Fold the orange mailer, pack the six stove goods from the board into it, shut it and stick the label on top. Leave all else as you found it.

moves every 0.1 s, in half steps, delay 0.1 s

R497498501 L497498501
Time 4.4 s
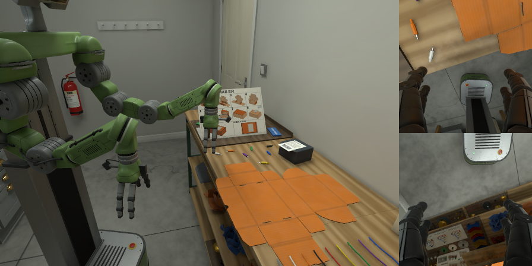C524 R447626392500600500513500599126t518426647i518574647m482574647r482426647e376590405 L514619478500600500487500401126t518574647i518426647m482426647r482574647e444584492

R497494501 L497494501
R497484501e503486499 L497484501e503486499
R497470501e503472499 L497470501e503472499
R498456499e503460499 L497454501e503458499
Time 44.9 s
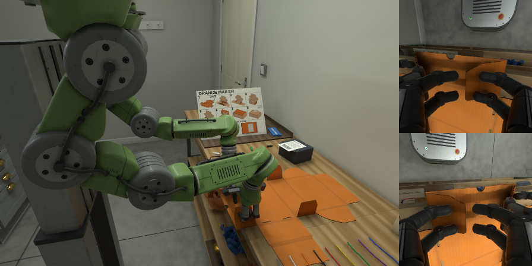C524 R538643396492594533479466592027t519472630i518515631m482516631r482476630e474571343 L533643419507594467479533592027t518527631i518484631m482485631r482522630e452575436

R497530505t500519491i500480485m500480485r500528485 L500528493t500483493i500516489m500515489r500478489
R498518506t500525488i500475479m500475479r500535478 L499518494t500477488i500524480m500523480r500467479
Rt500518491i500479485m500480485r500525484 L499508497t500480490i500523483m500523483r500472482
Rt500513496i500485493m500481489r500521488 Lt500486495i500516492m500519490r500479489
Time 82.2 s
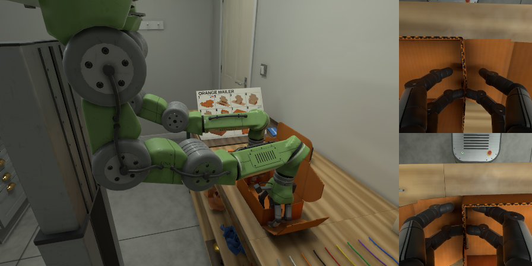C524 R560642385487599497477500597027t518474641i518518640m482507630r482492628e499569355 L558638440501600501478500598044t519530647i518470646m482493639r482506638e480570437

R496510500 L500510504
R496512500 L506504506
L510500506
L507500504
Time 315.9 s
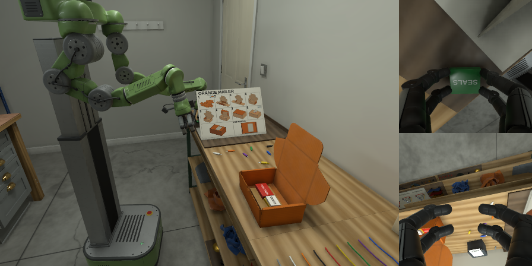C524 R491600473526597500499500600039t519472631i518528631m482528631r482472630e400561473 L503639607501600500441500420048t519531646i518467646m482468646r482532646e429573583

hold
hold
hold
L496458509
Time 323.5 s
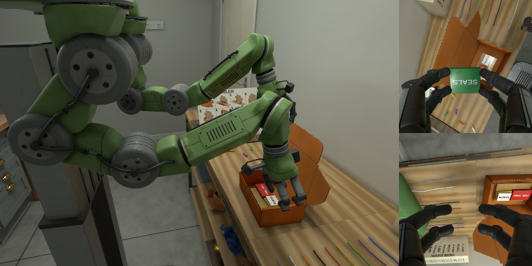C524 R557600362526597504485500599039t519472631i518528631m482528631r482472630e467561349 L569570417536593491418527451048t519531646i518467646m482468646r482532646e483553437

Li501526493m501526492r501475493
Li501526493m501526493r501475493
Li501526493m501526493r501475493
Lt499482495i501526493m501526492r501475492
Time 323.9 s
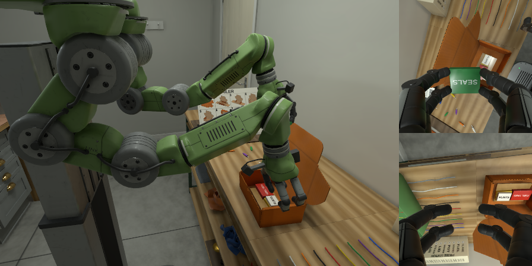C524 R557600362526597504485500599039t519472631i518528631m482528631r482472630e467561349 L569570417536593491417527451048t519531646i518467646m482468646r482532646e483553437

Li501526493m501526492r501475492
Li501526493m501526492r501475493
L496508502502502501500i501526493m501526492r501475493
L491542499503508509500i501526493m501526492r501475493
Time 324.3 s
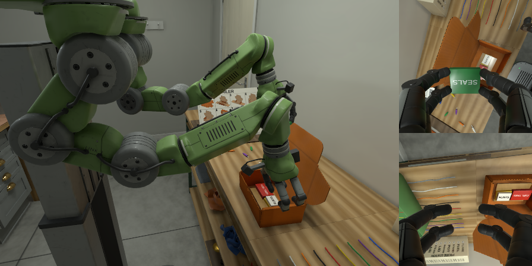C524 R557600362526597504485500599039t519472631i518528631m482528631r482472630e467561349 L569570417536593491417527451048t518531646i518467646m482468646r482532646e483553437

L487574499506516516500i501526493m501526492r501475493
L482590503507518519500i501526493m501526492r501475493
L482590505507520519500i501526493m501526492r501475493
L486592507507520519500i501526493m501526492r501475493
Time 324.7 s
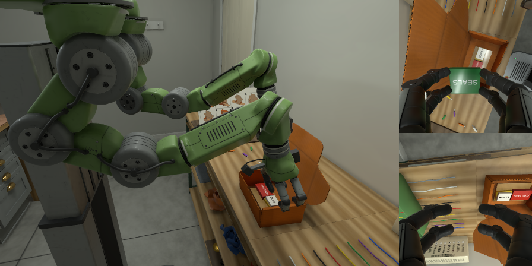C524 R557600362526597504485500599039t519472631i518528631m482528631r482472630e467561349 L566588417523597492409519463048t518531646i518467646m482468646r482532646e482558437

L492590509509520520500i501526493m501526492r501475493
L495588508509518520500
L496586507508518517500
L497586505508520517500
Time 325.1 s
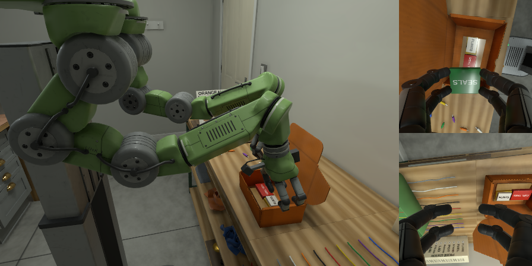C524 R557600362526597504485500599039t519472631i518528631m482528631r482472630e467561349 L564607419508600496403507477048t518531646i518467646m482468646r482532646e486562437

L500578504508518517500
L501548503
L499516502501504503500
hold
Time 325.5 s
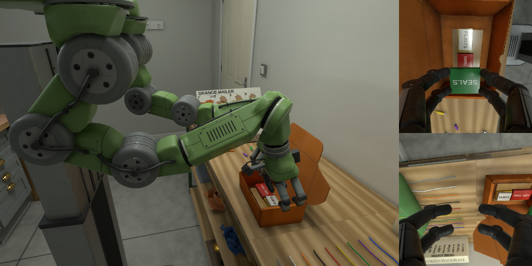C524 R557600362526597504485500599039t519472631i518528631m482528631r482472630e467561349 L565618420499600500401499485048t518531646i518467646m482468646r482532646e489563436

hold
hold
hold
L499498502
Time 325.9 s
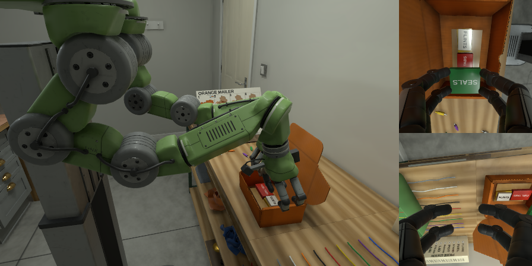C524 R557600362526597504485500599039t519472631i518528631m482528631r482472630e467561349 L564618420499600499401499486048t518531646i518467646m482468646r482532646e489563436

L501498503
hold
Le500510500
hold
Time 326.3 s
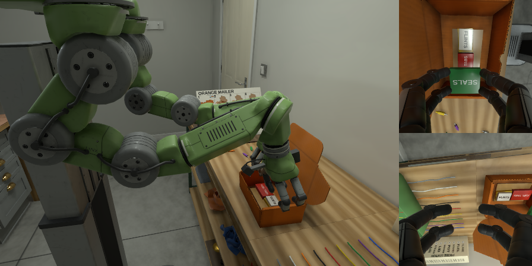C524 R557600362526597504485500599039t519472631i518528631m482528631r482472630e467561349 L565618420499600499401499486048t518531646i518467646m482468646r482532646e490564436

hold
L497518501
L498548499
L498566499
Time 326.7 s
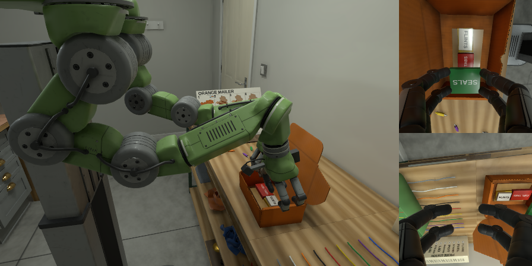C524 R557600362526597504485500599039t519472631i518528631m482528631r482472630e467561349 L565622420499600499401499486048t518531646i518467646m482468646r482532646e490566436

L499568502501500498500
L498556503
L496542500
L496528500
